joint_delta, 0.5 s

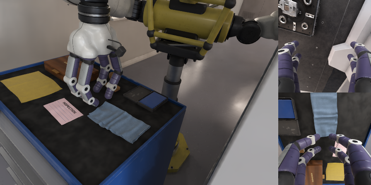R joints 106 17 -94 71 104 -95 68, 806 -112 58, 1 0 -100, 97 -23 1, 33, tips 30 -29 235, 29 29 235, -29 29 235, -29 -29 235. L joints 2 114 2 87 -66 95 -91, 517 867 134, 0 0 -100, 0 -100 0, 202, tips 29 117 235, 29 -117 234, -29 -117 234, -29 117 234. Torso joints 549. Camera 1250 206 417, -79 -29 -54, -40 91 10

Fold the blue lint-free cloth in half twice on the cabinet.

R489502496500494506473501t500500500i500500500m500500500r500500500
